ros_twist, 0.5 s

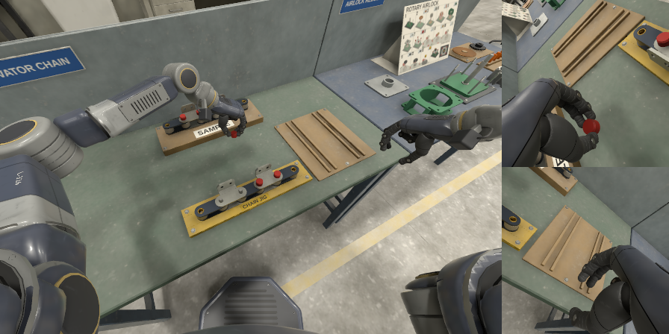R 433 -370 1042, 0 0 -100, 90 43 0, 37, tips 15 21 124, 23 72 125, 6 73 125, -10 40 66, -22 39 59. L 584 58 965, 3 2 -100, -35 94 1, 13, tips 15 -32 124, 24 -62 125, 6 -60 125, -10 -43 56, -22 -42 51. Base. Head 0 54. Camera 107 -1 1436, 58 0 -81, 0 -100 0

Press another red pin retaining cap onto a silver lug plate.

right_twist: {linear: {x: 0.000, y: 0.000, z: 0.000}, angular: {x: 0.00, y: 0.00, z: 0.00}}
right_gripper: {position: 0.036}
right_thumb: {thumb_x: 0.000, thumb_y: 0.000, thumb_z: 0.000}
right_index: {index_x: 0.000, index_y: 0.000, index_z: 0.000}
right_middle: {middle_x: 0.000, middle_y: 0.000, middle_z: 0.000}
right_ring: {ring_x: 0.000, ring_y: 0.000, ring_z: 0.000}
right_little: {little_x: 0.000, little_y: 0.000, little_z: 0.000}
left_twist: {linear: {x: -0.222, y: -0.032, z: 0.005}, angular: {x: 0.05, y: -0.06, z: -0.45}}
left_gripper: {position: 0.000}
left_thumb: {thumb_x: 0.000, thumb_y: 0.000, thumb_z: 0.000}
left_index: {index_x: 0.000, index_y: 0.000, index_z: 0.000}
left_middle: {middle_x: 0.000, middle_y: 0.000, middle_z: 0.000}
left_ring: {ring_x: 0.000, ring_y: 0.000, ring_z: 0.000}
left_little: {little_x: 0.000, little_y: 0.000, little_z: 0.000}
cmd_vel: {linear: {x: 0.000, y: 0.000}, angular: {z: 0.000}}
head: {pan: 0.00, tilt: 0.00}
